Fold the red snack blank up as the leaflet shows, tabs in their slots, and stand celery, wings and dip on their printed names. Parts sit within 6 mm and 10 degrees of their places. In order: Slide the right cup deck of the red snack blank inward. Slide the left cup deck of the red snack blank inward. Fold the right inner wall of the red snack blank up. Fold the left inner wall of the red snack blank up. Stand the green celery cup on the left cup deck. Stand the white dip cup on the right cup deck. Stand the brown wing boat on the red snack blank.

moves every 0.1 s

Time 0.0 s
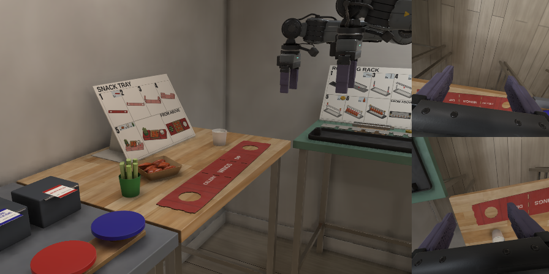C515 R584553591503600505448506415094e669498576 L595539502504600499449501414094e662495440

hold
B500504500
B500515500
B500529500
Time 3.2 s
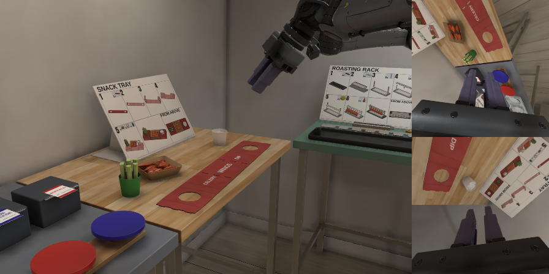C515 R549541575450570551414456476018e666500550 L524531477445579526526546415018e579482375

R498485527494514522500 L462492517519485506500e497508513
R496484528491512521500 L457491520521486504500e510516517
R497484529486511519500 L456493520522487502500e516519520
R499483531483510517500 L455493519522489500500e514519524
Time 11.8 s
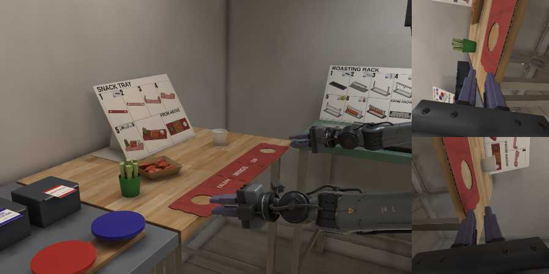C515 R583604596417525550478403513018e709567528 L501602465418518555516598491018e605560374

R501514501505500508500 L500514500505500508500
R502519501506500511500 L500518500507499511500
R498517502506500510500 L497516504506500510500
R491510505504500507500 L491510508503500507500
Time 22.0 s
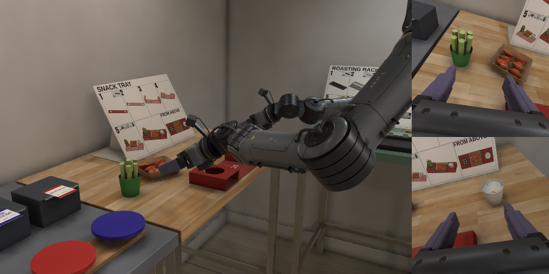C515 R530585598423549541550507587082e664559577 L471590498423546545549496587086e550543392

R484499536499497491500 L455500485493502494500
R487500529499498493500 L464500488494502495500
R493501516499499496500 L480500493
hold
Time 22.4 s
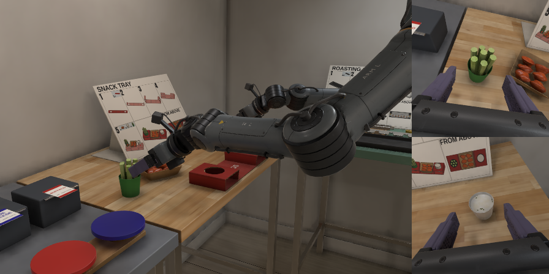C515 R524585611427557538548503588082e657556579 L455590493427554543551500586086e545539396

L502502499
hold
hold
hold
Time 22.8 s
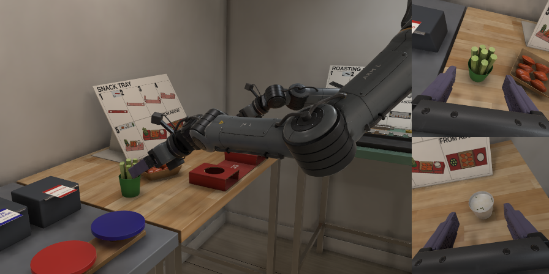C515 R525585611427557538548503588082e657556579 L456591493428554543551500586086e545539396

R500500500 L500500500
R500500501 L499500501
hold
hold
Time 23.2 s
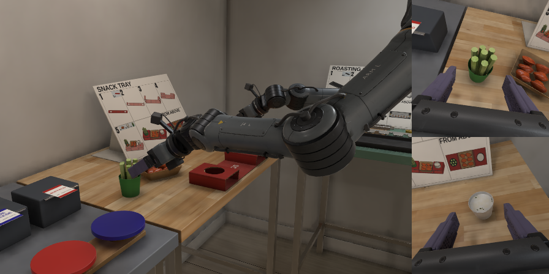C515 R525585611427557538548503588082e657556579 L455591493428554543551500586086e545539396

hold
hold
R493506504 L493506505
R485512509 L486512509
R479516512e478498493 L479516513
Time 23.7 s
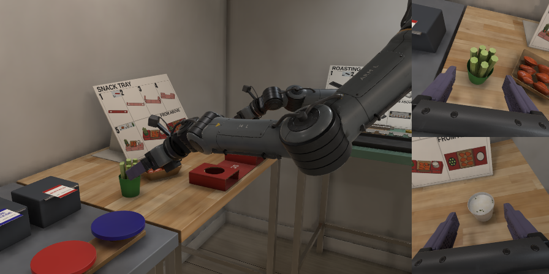C515 R522588613427557538548503588082e654555579 L453593495428554543551500586086e544540400

R477517513e474497492 L477518513
R479517512 L480517512
R483514510 L484513509
R491508505 L491508505
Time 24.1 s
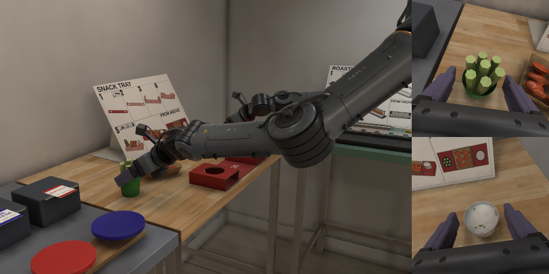C515 R512595619427557538548503588082e643553576 L444600501428554543551500586086e542541412

hold
hold
R501500500500500500470 L501500500500500500467
R500500501
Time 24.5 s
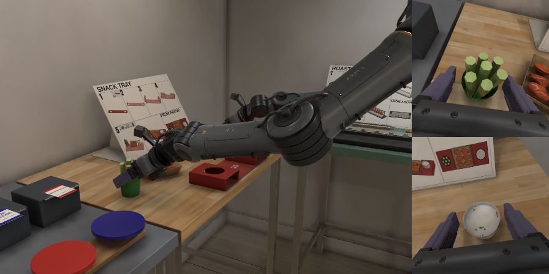C515 R512595619427557538548503588082e642553576 L443601501428554543551500586086e542541413

hold
hold
hold
hold
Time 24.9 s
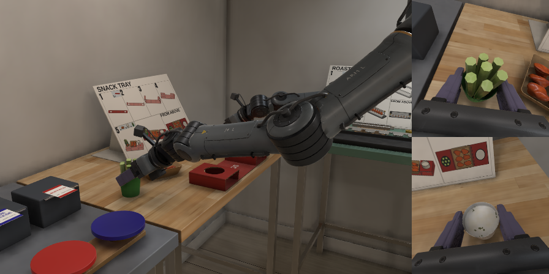C515 R512595619427557538548503588060e642553576 L443601501428554543551500586060e542541413

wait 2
R500498500500500500491 L500498500500500500490
R501488500 L501488500
R501476500 L501476499
R501471500 L501471499
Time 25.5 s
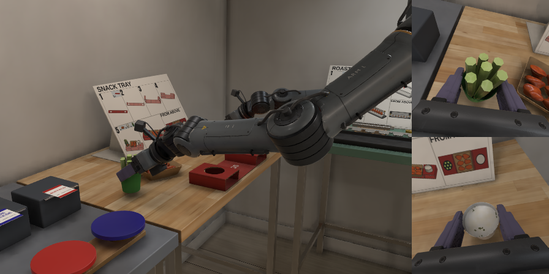C515 R513590619427557538548503588059e643553577 L444596501428554543551500586059e541540411

R502473500 L501472499
R502483500 L500482500
hold
hold
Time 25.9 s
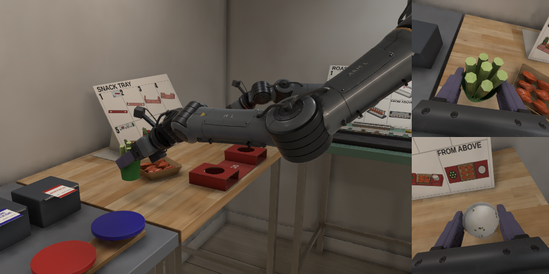C515 R513583619427557538548503588059e644552579 L444588501428554543551500586059e540538408

L500500500
hold
hold
R502500495 L508500503
R505500488 L518499507
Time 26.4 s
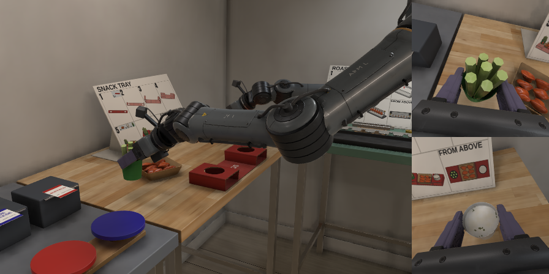C515 R513583617427557538548503588059e645552579 L446588502428554543551500586059e540538408

R511500477e513510495 L532500512
R516500468e518512494 L543501515
R518500464e519510495 L548501517
R517500465 L547500517
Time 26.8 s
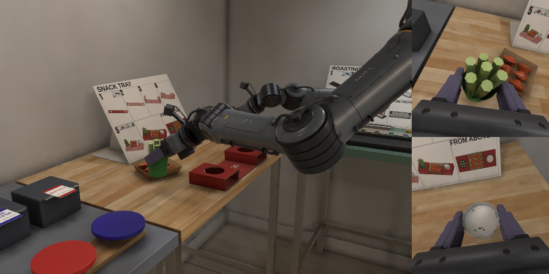C515 R520583603427557538548503588059e652556577 L465588508428554543551500586059e544542404

R516499464 L546500518e510511497
R516499463 L546500517
R517501463 L547501517
R516501463 L545500517
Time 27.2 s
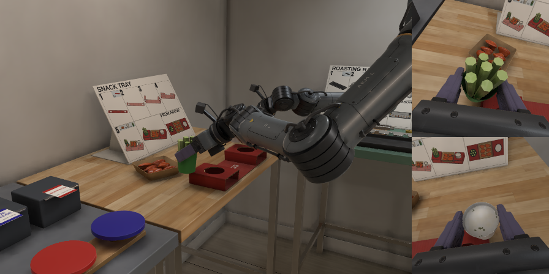C515 R527583587427557538548503588059e658558577 L486588515428554543551500586059e547546403

R515500463 L544499518
R514500466 L542499517
R511501475e500500500 L533499513
R507500484e500501499 L522500508
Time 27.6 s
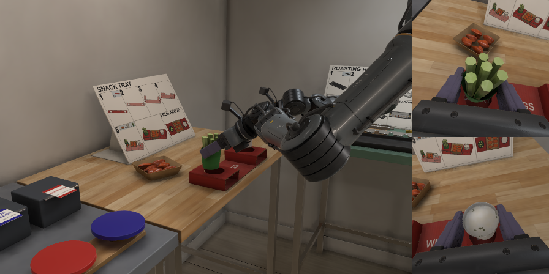C515 R533583574427557538548503588059e659558578 L503588520428554543551500586059e547546407

R503500492 L510499504
hold
hold
hold
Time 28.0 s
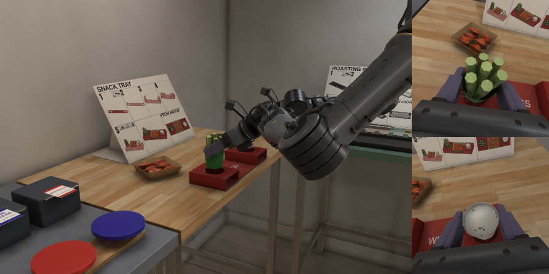C515 R533583572427557538548503588059e659558578 L504588521428554543551500586059e547546408

R500508500 L500509500
R499516500 L500518500
R499521500 L500522499
R500522500 L500522499
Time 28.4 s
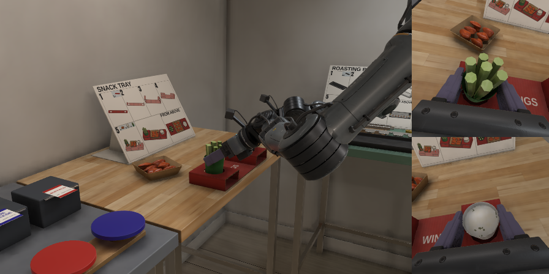C515 R533590573427557538548503588059e659558577 L504596521427554543551500586059e547547409

R500518499 L500517499
R500512499 L500511500
L500506500
R499501500
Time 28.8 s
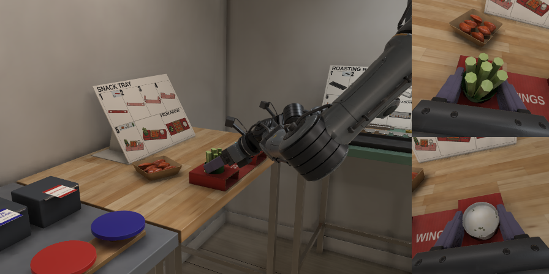C515 R533595572427557538548503588059e659559576 L504600521428554543551500586059e547547410

hold
R500500500
hold
hold
hold
R501500500
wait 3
R500501500500500500517 L500500500500500500525
hold
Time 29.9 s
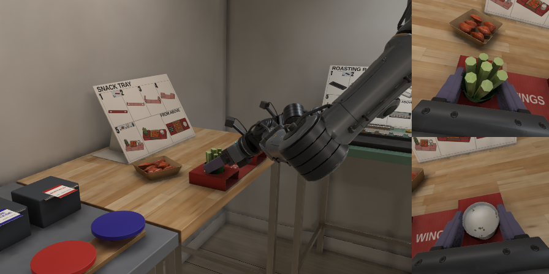C515 R533595572427557538548503588059e659559576 L504600521428554543551499586059e547547409

hold
hold
hold
hold
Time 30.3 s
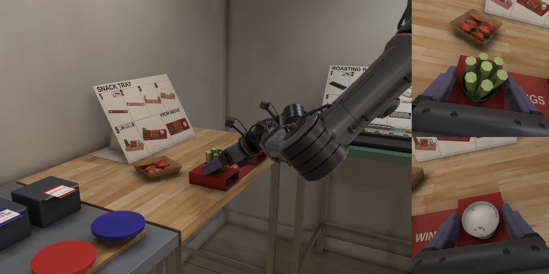C515 R533595572427557538548503588076e659559576 L504600521428554543551500586084e547547409

R504495498 L500492500500500499500
R512487495 L502480499502498496500
R519480494500500500518 L503469498505496492500e512509491
R524475497 L503461498507494488500e520518496
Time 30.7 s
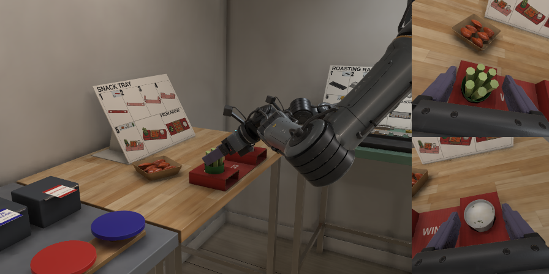C515 R539588570427557537547503588076e662557579 L505590520431558543547491588084e549549407

R527473504 L497463499508492485460e526526509
R527475514 L487475500509489483460e532531527
R526478520500500500500 L480489501509487481460
R523482520 L476498502509486480500
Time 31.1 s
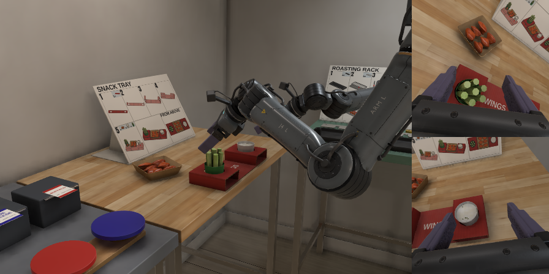C515 R551578576427557537547503588094e673553585 L500581521441570540526469591079e563562417

R518487515e526497503 L474503502508484480500
R508493507e514500500 L473504501507483480460
L472506502507484480460
L471510503506483480500
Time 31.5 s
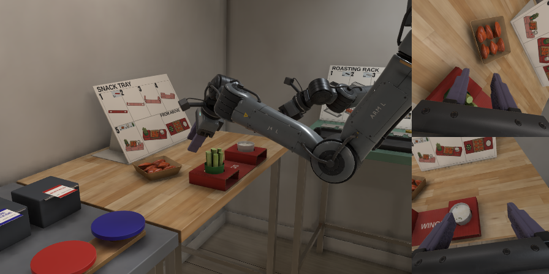C515 R554575578427557537547503588094e680552586 L490585523457583536491456589033e572564442

R500500500 L470515503505482481500
L469520502504482481500
L469521500502483483500
L473517500501485486500
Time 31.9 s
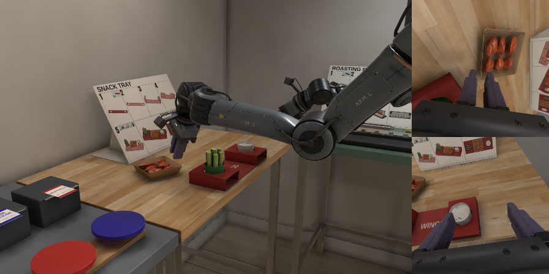C515 R554575578427557537547503588094e680552586 L478593525473591531457460581017e563554454

L480512499501489491500
L489505499500494496500
hold
hold
hold
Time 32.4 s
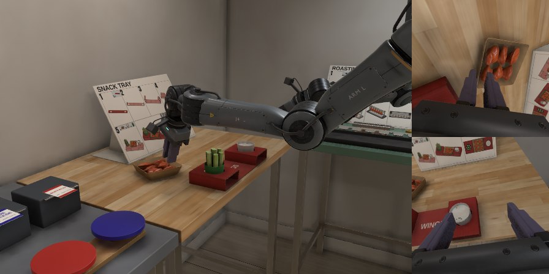C515 R554575578427557537547503588094e680552586 L475595525477593529449463577017e558549456

hold
L496509503
L494519506
L494522508
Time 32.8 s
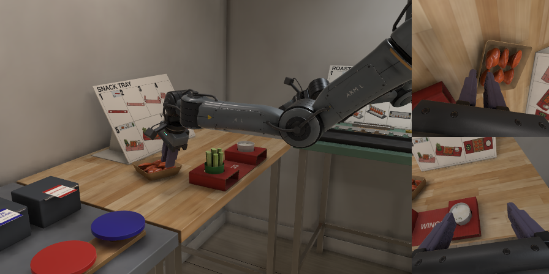C515 R554575578427557537547503588094e680552586 L473601526477593529449463577017e556547456

L495521508
L495517506
L496513504
L498506502
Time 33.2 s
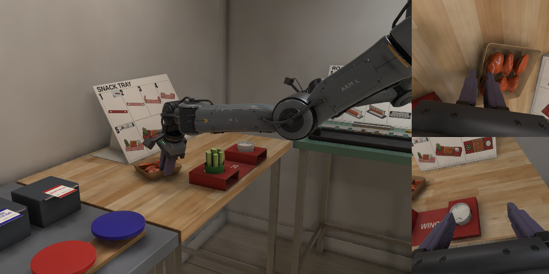C515 R554575578427557537547503588094e680552586 L471607529476593529449463577017e552544457

hold
hold
L501501500500500500483
hold
hold
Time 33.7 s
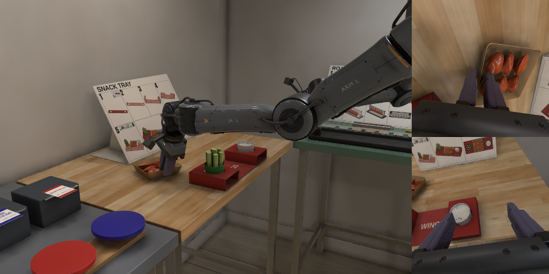C515 R554575578427557537547503588094e680552586 L471607529476593529449462577018e553544457

hold
hold
hold
L500499500
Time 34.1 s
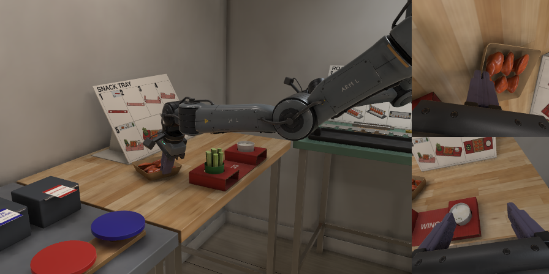C515 R554575578427557537547503588094e680552586 L471607529476593529449462577002e553544457

L501491500
L501481500
L499475501
L499476500
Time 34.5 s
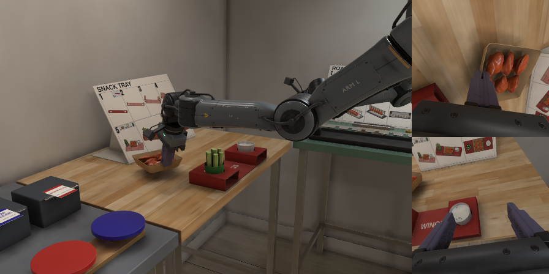C515 R554575578427557537547503588094e680552586 L472599529476593529449463577002e553544457

L499485500
hold
hold
L499499500
L500499501
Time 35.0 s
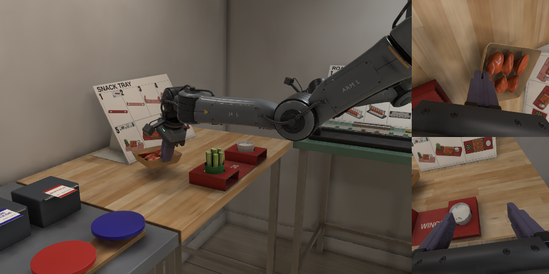C515 R554575578427557537547503588094e680552586 L472597529476593529449463577002e553544458

L507499505501498500500
L516499510500495500500
L528499518500491500500
L537499524500488500500
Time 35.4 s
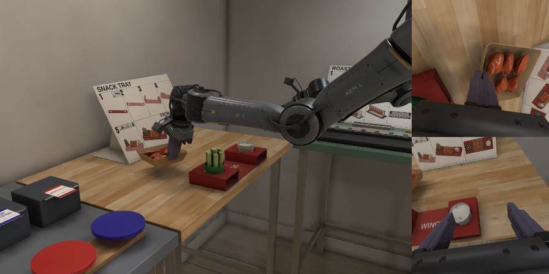C515 R554575578427557537547503588094e680552586 L478597533474593527443463573002e558548459

L541499526500487500500
L541499526500487500500
L540499524500487500500
L541499522501487500500
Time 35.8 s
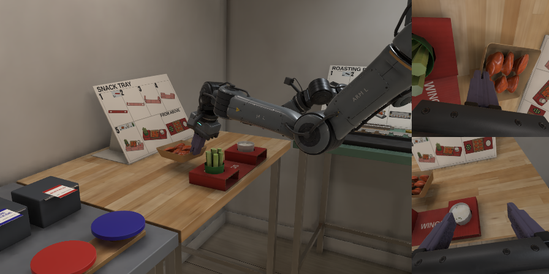C515 R554575578427557537547503588094e680552586 L496597544469593521429463560002e567554459

L543499517501488501500
L545499511500491501500
L546498500500494500500
L547499491500496500500
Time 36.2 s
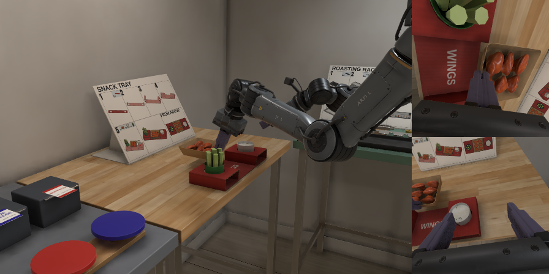C515 R554575579427557537547503588094e680552586 L516596548466592517421462549002e573560456

L546501483
L544501480
L533501483
L521501488
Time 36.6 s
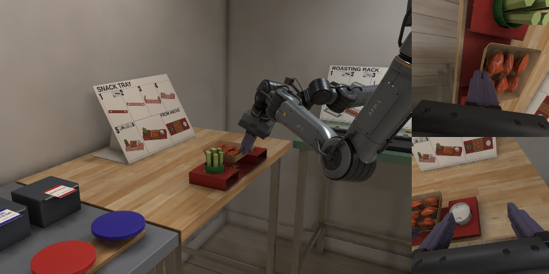C515 R554576578427557537547503588094e680552586 L535596540465592516421462547002e579566445

L509500494
hold
hold
L499507501
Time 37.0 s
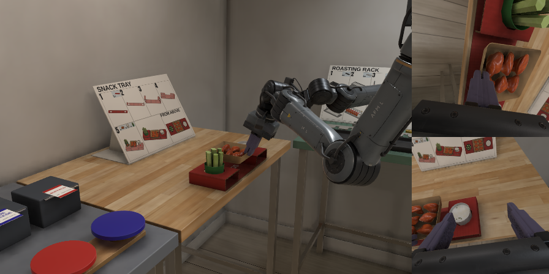C515 R554575578427557537547503588094e680552586 L537596539466593516421462548002e580567443

L500515501
L500519500501499500500
L499519500
L499515500
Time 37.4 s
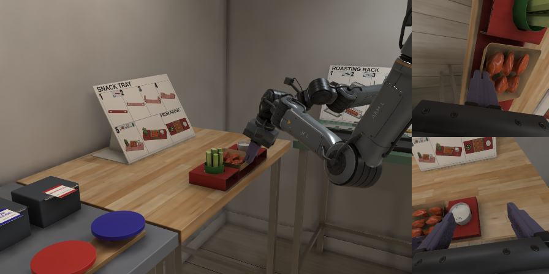C515 R554575578427557537547503588094e680552586 L537604539466593516420462547002e580568442

L500510500
L500504500
hold
hold
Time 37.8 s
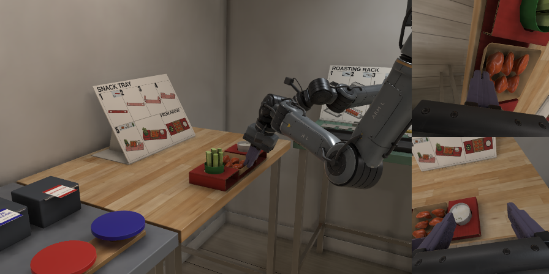C515 R554575578427557537547503588094e680552586 L537607539466593516420462547002e580568441

hold
L500501500500500500514
L500501500500500500510
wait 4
L500499499
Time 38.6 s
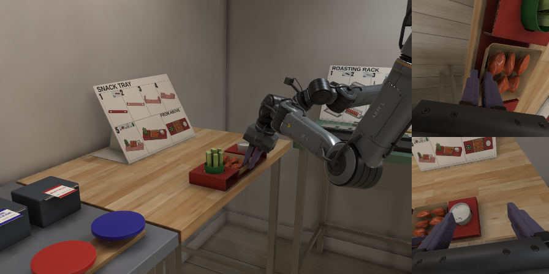C515 R554575578427557537547503588094e680552586 L537607539466593516420462547012e580568441

R503499499 L503492498
R507498498 L506483497500500501540
R514495497 L512474495502500504540
R520493495 L517468491504500507540
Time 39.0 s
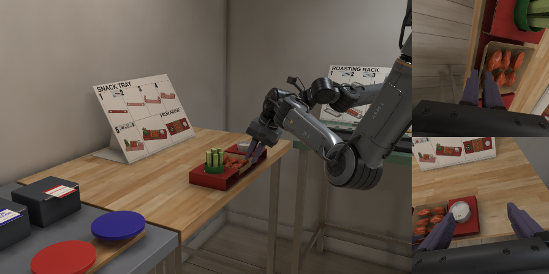C515 R557574578427557537547503588094e682550588 L540600538463591517421459546012e579568439

R522492494 L519466489505500509540
R520492494 L519468489505501509540e470489477
R514494497 L515475491504501507540e472488483
R509497499 L509483493503500505540e481490490
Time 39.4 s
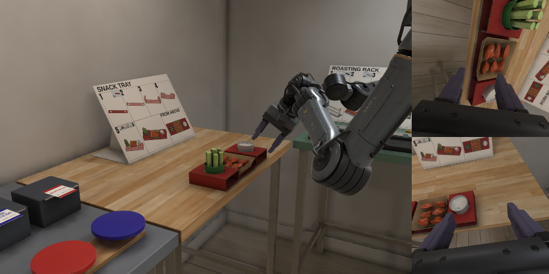C515 R566571575427557537547503588094e685545592 L547586533452584525428446543062e568564429

L505491497502500503532e491495496
R501499500
hold
hold
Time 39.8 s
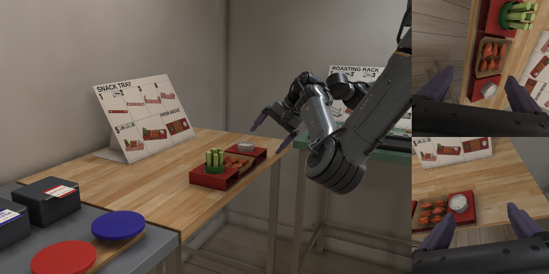C515 R567571575427557537547503588094e685544592 L548584532450583526429444542094e565563428

hold
hold
hold
hold
